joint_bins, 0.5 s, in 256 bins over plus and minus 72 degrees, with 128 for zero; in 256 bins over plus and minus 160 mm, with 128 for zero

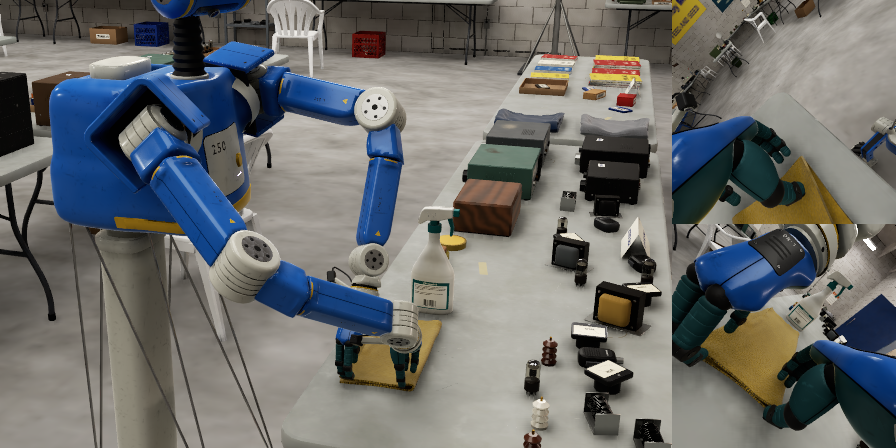R joints 47 36 -71 66 117 -45 -82, 539 -59 776, 0 15 -99, -2 99 15, 40, tips 15 19 125, 21 74 125, 4 74 126. L joints 91 13 -132 89 36 -1 57, 422 -63 777, 0 13 -99, -1 99 13, 40, tips 15 -19 124, 21 -74 125, 4 -74 125. Torso joints 688. Base. Camera 909 -1642 1670, -29 90 -33, 95 31 0

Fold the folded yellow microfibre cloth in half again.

126 121 129 117 128 126 122 105 128 128 128 128 128 128 128 128 128 122 126 127 121 127 129 127 106 128 128 128 128 128 128 128 128 128 128 128 128 128
